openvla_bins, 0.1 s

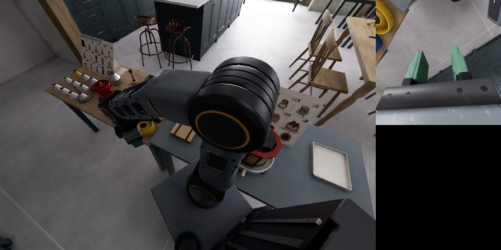R -202 53 553, 0 57 82, 44 74 -51, 42. Base. Camera 1522, 0 -57 -82

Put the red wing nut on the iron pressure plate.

128 128 128 128 128 128 113 128 128 118
